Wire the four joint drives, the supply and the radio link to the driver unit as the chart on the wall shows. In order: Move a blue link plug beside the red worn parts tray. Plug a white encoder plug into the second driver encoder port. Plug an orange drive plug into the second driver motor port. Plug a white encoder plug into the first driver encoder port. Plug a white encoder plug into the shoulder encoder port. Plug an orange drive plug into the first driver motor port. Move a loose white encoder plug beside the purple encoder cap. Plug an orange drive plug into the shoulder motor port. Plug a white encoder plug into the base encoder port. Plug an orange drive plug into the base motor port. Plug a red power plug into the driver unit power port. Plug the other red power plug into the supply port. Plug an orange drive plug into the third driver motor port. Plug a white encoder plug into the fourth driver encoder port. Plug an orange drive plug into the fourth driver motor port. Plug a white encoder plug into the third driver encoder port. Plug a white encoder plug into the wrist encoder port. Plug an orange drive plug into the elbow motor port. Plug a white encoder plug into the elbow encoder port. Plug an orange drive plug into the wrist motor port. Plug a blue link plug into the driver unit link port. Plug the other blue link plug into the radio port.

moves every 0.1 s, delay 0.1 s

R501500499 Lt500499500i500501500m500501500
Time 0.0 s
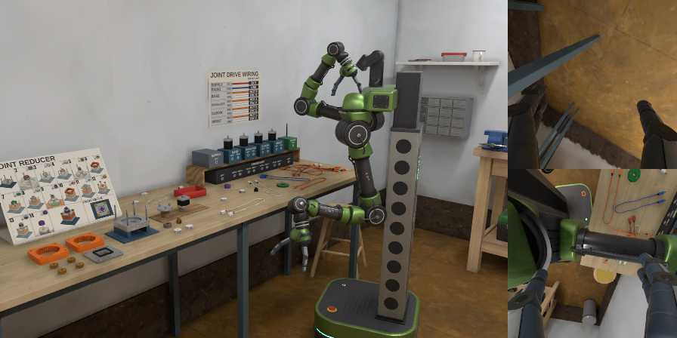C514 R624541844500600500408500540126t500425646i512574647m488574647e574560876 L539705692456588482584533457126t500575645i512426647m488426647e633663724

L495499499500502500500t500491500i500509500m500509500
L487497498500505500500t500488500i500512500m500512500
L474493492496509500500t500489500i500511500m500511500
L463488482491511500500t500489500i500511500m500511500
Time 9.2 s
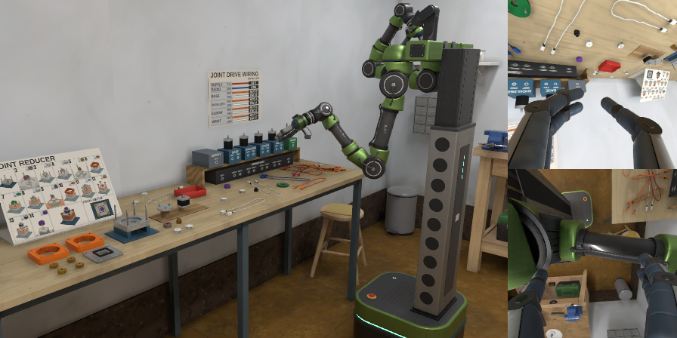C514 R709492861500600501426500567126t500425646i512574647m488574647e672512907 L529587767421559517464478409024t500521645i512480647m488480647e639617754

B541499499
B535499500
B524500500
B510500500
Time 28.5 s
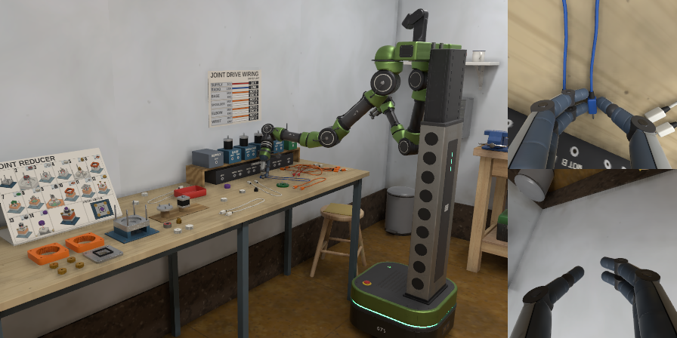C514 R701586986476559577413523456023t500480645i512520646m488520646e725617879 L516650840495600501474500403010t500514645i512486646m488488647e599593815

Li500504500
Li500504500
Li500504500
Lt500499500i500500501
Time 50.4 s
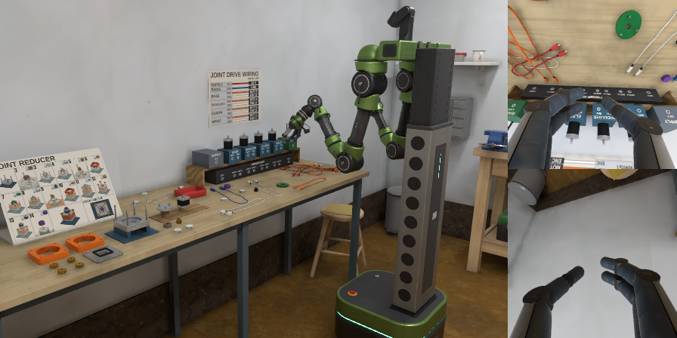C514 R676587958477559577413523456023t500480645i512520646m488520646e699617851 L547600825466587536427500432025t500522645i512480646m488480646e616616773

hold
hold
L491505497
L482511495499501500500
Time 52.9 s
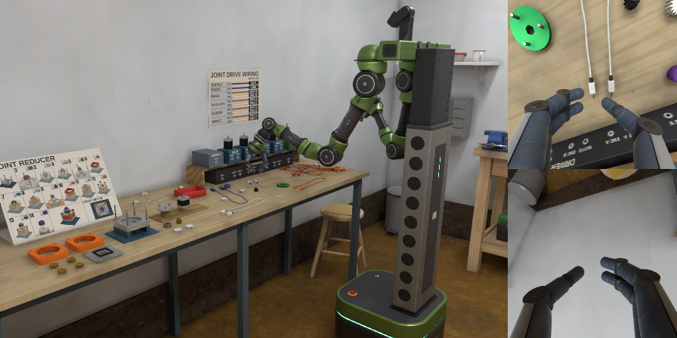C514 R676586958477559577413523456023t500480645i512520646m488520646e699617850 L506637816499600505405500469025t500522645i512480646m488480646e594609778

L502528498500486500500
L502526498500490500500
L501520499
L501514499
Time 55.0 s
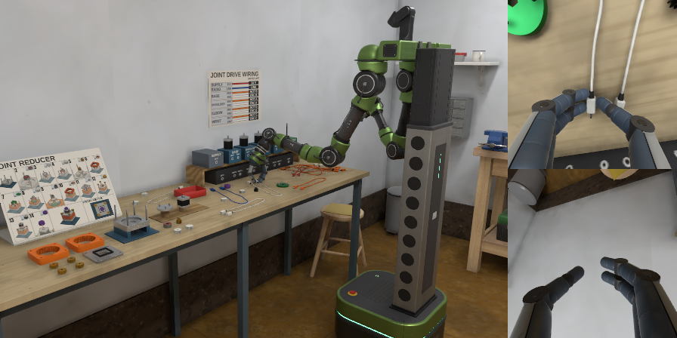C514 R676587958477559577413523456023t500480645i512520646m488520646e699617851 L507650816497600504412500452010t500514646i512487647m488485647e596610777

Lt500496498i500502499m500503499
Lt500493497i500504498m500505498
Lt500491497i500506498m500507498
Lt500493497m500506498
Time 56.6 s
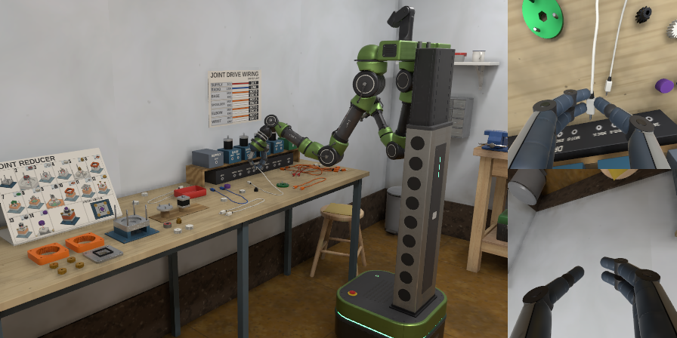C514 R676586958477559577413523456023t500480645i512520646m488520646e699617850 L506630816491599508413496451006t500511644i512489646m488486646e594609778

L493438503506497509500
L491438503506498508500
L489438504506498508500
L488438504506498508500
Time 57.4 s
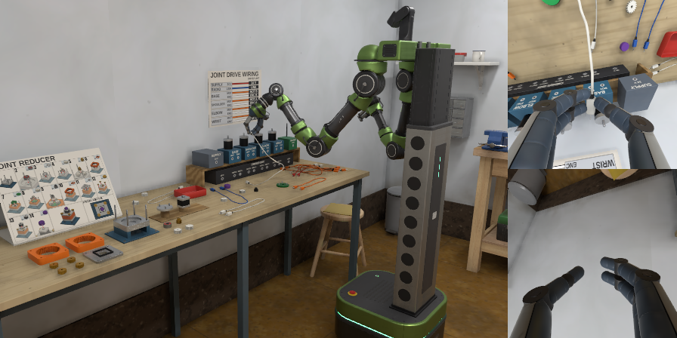C514 R676586958477559577413523456023t500480645i512520646m488520646e699617850 L498585819470593521418486445006t500511644i512489646m488486646e580599787

L489437504506498508500
L491438502506498508500
L492438501506498508500
L495438500506498508500
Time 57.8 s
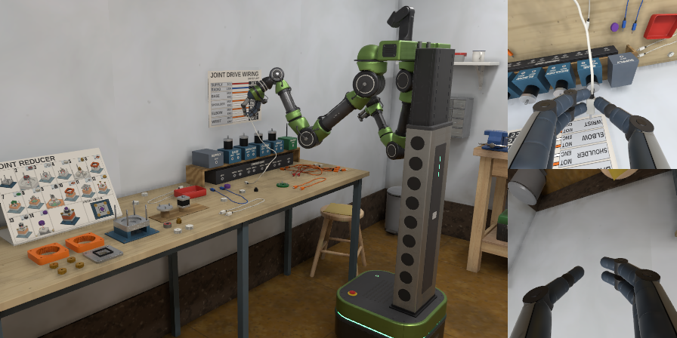C514 R676586958477559577413523456023t500480645i512520646m488520646e699617850 L494562821460588527421482442006t500511644i512489646m488486646e570589792

L497438499506498508500
L500438499505499508500
L502438498505499508500
L503438498506499508500
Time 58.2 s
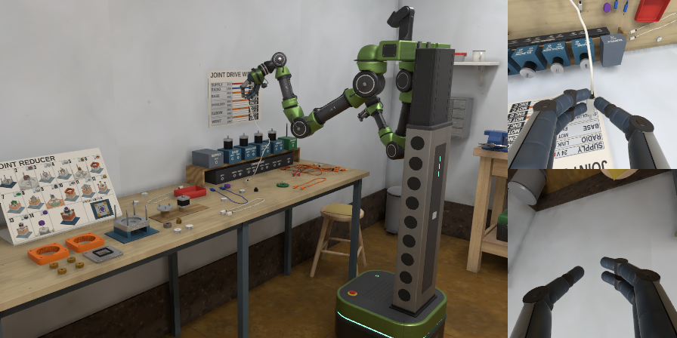C514 R676586958477559577413523456023t500480645i512520646m488520646e699617850 L492540821451581532424479438006t500511644i512489646m488486646e562577796

L503438497506499508500
L502440495505499508500
L501443491505498507500
L499451485504497506500
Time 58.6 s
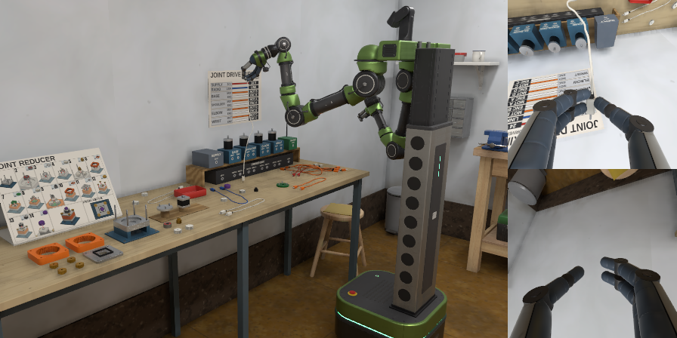C514 R676586958477559577413523456023t500480645i512520646m488520646e699617850 L492517820443574537427476436006t500511644i512489646m488486646e555563800

L498460481504497505500
L499473484503497504500
L500484489
L500492495501499502500
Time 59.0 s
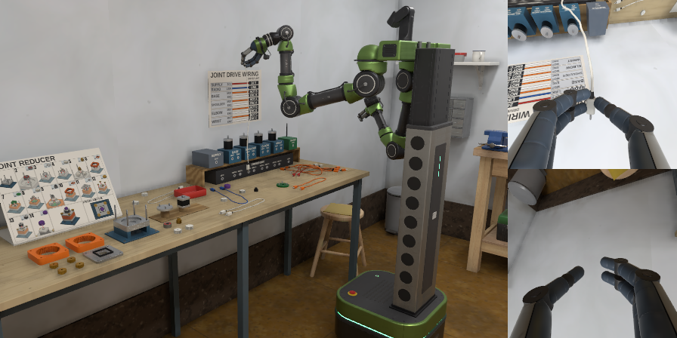C514 R676586958477559577413523456023t500480645i512520646m488520646e699617850 L491502815437568538431475432006t500511644i512489646m488486646e550553799

L500497496501499501500
L499499491501498501500
L498499485501497501500
L498499482501496501500
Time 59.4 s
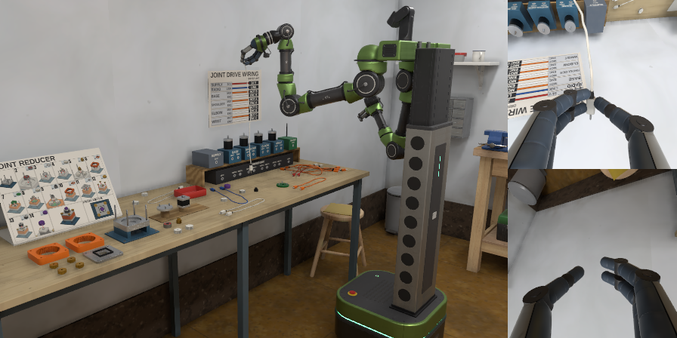C514 R676587958477559577413523456023t500480645i512520646m488520646e699617850 L491500813436566538433474431006t500511644i512489646m488486646e550552798

L498500484501496501500
L499504490
L500510495500498500500
L500519499500499498500
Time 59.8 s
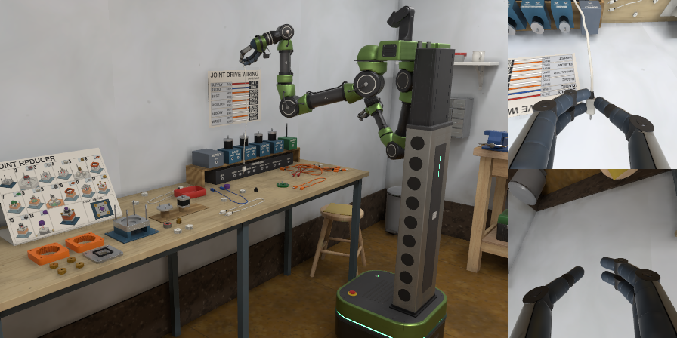C514 R676586958477559577413523456023t500480645i512520646m488520646e699617850 L489501807433565536436474427006t500511644i512489646m488486646e549553795

L500529500499499497500
L502541499499499495500
L505549499498498494500
L512554499498499495500
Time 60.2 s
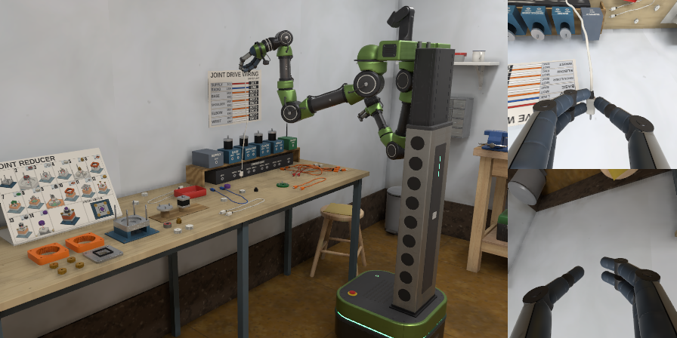C514 R676586958477559577413523456023t500480645i512520646m488520646e699617850 L489511807435568534436476427006t500511644i512489646m488486646e551561794

L519554499499499496500
L526553499499500496500
L530551500499500496500
L531551500499500496500
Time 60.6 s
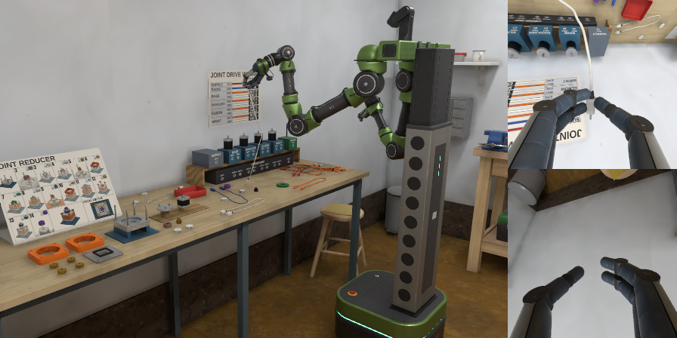C514 R676586958477559577413523456023t500480645i512520646m488520646e699617850 L495531807439572532436479426006t500511644i512489646m488486646e560577792

L531551500499500495500
L532550501498501494500
L533550502498501493500
L533550503498501493500
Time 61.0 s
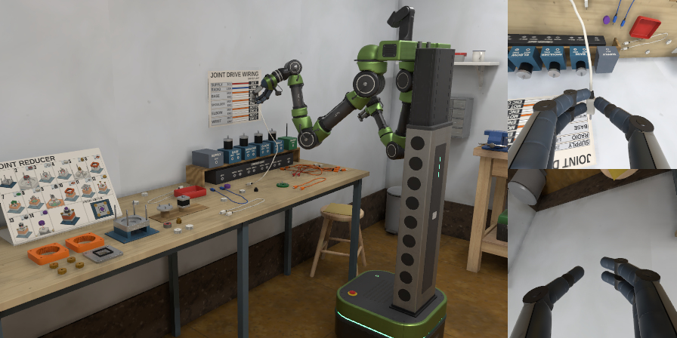C514 R676586958477559577413523456023t500480645i512520646m488520646e699617850 L506549807443576531435481427006t500511644i512489646m488486646e573592789

L533550504498501493500
L533549507497502493500
L533549509497503492500
L531549513496503491500
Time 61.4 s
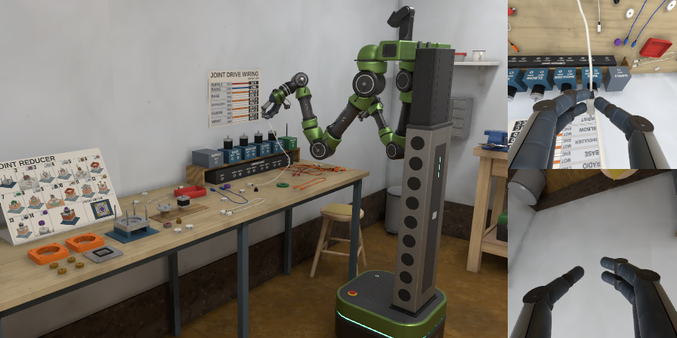C514 R676586958477559577413523456023t500480645i512520646m488520646e699617851 L518568809450581530432484428006t500511644i512489646m488486646e588604785

L527549517496503490500
L521549523495503489500
L515548526494503489500
L507548529494502489500
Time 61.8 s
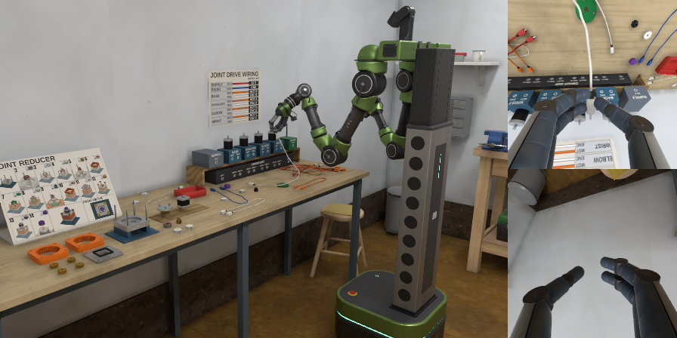C514 R676586958477559577413523456023t500480645i512520646m488520646e699617851 L528586815461588527428489432006t500511644i512489646m488486646e600610781

L500547530494501489500
L494547530494500489500
L490546530493499489500
L486546530493499490500
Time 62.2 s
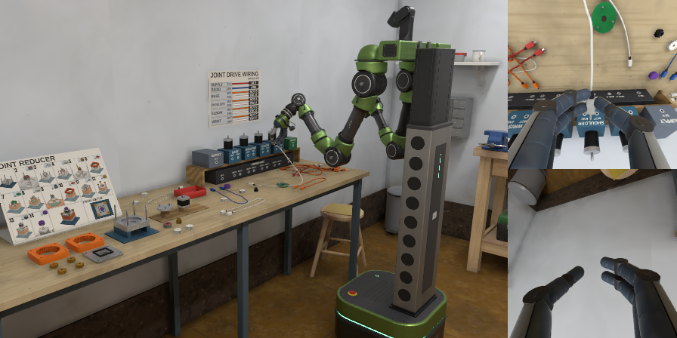C514 R676587958477559577413523456023t500480645i512520646m488520646e699617851 L529604826474594520426493433006t500511644i512489646m488486646e603611782

L484545530494499490500
L481544530494499491500
L479544530493499490500
L479545528493498490500
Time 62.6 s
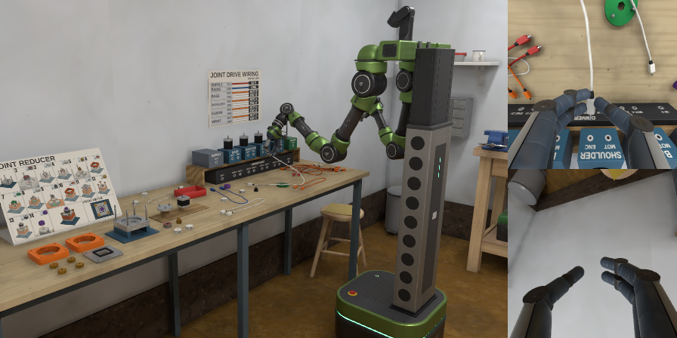C514 R676587958477559577413523456023t500480645i512520646m488520646e699617850 L524621837486598511426497433006t500511644i512489646m488486646e598607789

L480545525493498490500
L483541520495498493500
L487535514
L492526509500500499500
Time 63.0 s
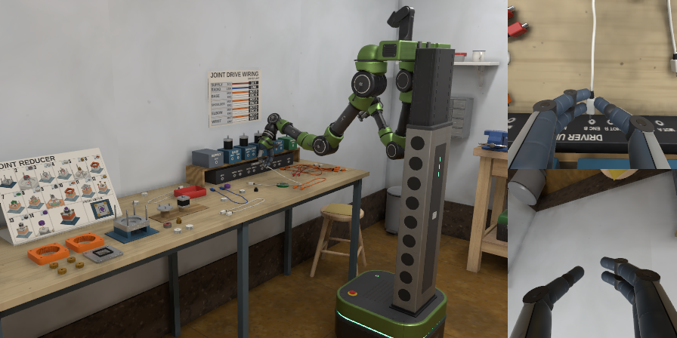C514 R676587958477559577413523456023t500480645i512520646m488520646e699617850 L517638847499600501428500431006t500511644i512489646m488486646e590599798

L495517505
hold
L499502500
hold
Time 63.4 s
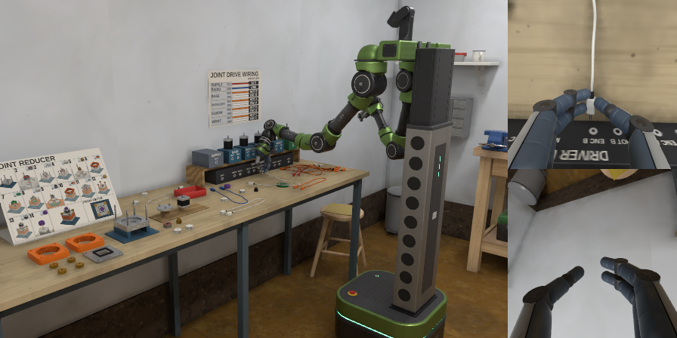C514 R676586958477559577413523456023t500480645i512520646m488520646e699617850 L515646849500600501428500431006t500511644i512489646m488486646e588597800

hold
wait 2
L496499501
L491499503499499500500
L487499506499499499500
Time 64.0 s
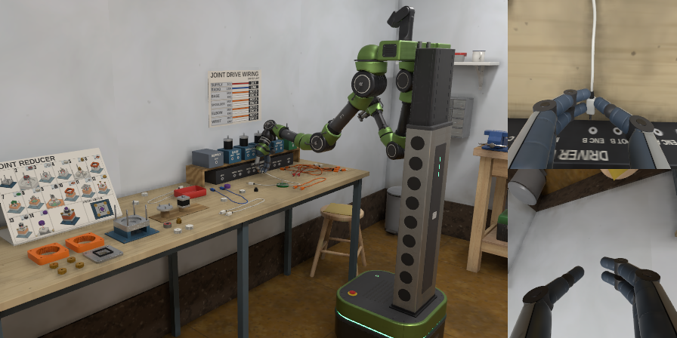C514 R676586958477559577413523456023t500480645i512520646m488520646e699617850 L514646850500600501428500431006t500511644i512489646m488486646e588597800

L487499508
L490498507
L494498505
L496499503501500501500
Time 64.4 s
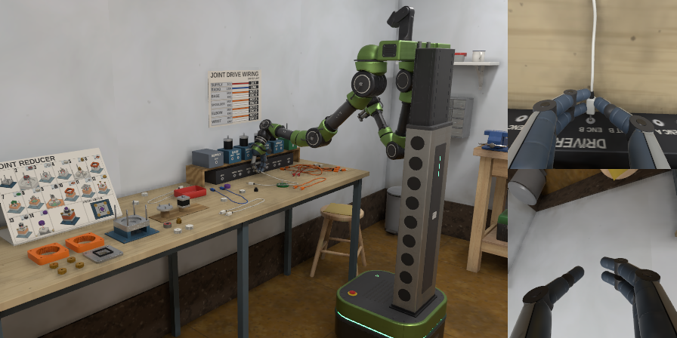C514 R676587958477559577413523456023t500480645i512520646m488520646e699617850 L509646853501600500428500430006t500511644i512489646m488486646e583592803

L497499502501500502500
L498499501
L499499501501500501500
hold
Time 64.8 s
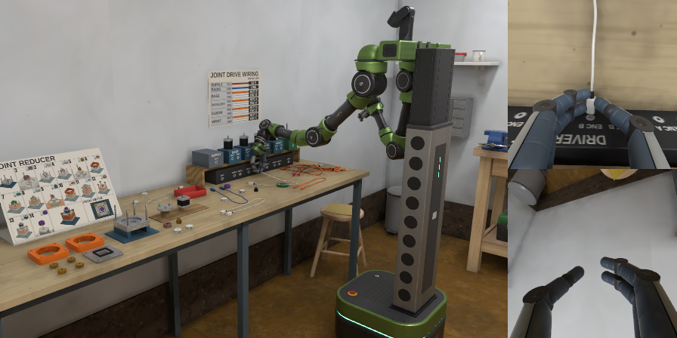C514 R676586958477559577413523456023t500480645i512520646m488520646e699617850 L508646853499600500428500430006t500510644i512489646m488486646e583591804

hold
hold
L498499501502500502500t500487494m500512495
L497498502504500504500
L496498503506500506500i500511495
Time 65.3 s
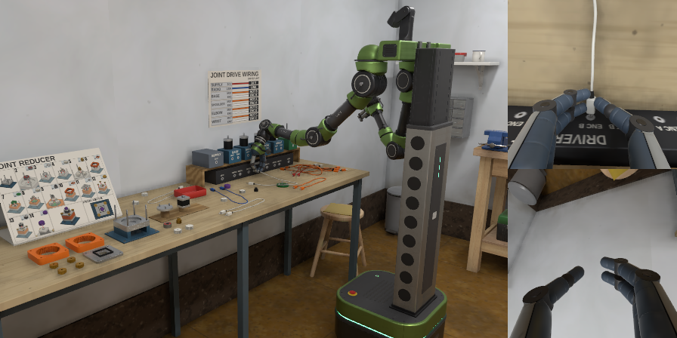C514 R676586958477559577413523456023t500480645i512520646m488520646e699617850 L508646854499600501428500430006t500510644i512489646m488486646e583591804

L496498503506500506500
L496497504505500505500
L494497505504500504500
L493497506
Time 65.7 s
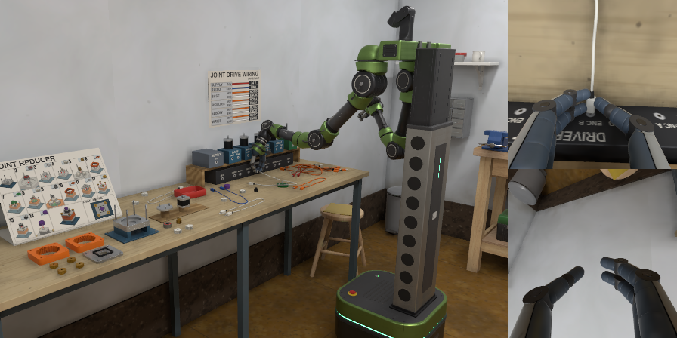C514 R676586958477559577413523456023t500480645i512520646m488520646e699617850 L507646854493600507428500430006t500510644i512489646m488486646e585594802

L492497506
L494497505
L495495504
L495496504
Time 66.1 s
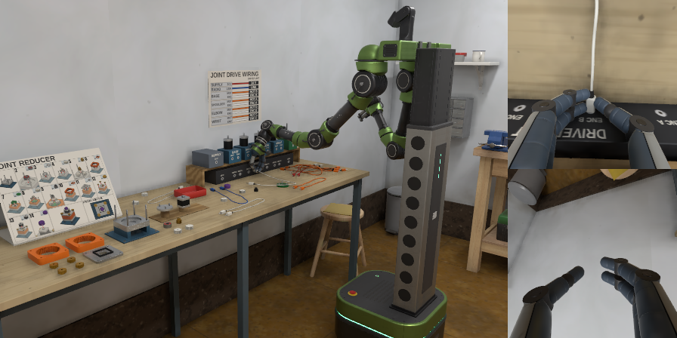C514 R676586958477559577413523456023t500480645i512520646m488520646e699617851 L506646855492599508428500431006t500510644i512488646m488486646e584594802

L495498504
L497498502
L499498500
L500499499
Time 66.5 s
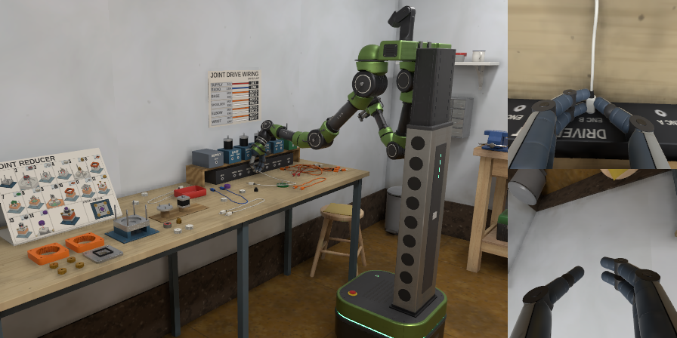C514 R676586958477559577413523456023t500480645i512520646m488520646e699617851 L507646855492599508428500431006t500510644i512488646m488486646e585594802

L501500499
L501500499
L501500499
hold
